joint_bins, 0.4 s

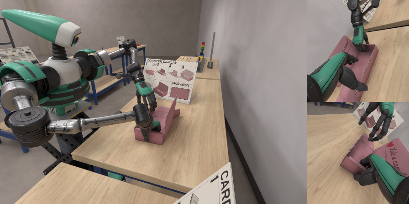R joints 87 36 -83 77 114 -66 -61, 546 -67 24, 0 4 -100, -7 100 4, 5, tips 16 39 123, 21 59 125, 4 58 125, -12 59 121, -28 57 109. L joints 128 52 -119 124 76 -43 42, 471 75 106, 4 -3 -100, -79 62 -5, 86, tips 15 3 125, 21 -97 127, 4 -100 125, -13 -99 122, -28 -101 104. Torso joints 225. Base. Camera 771 -630 497, -30 85 -43, 95 32 -1

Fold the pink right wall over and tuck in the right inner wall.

128 128 128 128 128 128 128 0 128 128 128 128 128 128 128 128 128 128 128 128 128 128 128 122 122 131 139 83 129 177 215 128 126 128 128 127 129 128 129 127 128 130 128 128 130 128 128 128 128 128
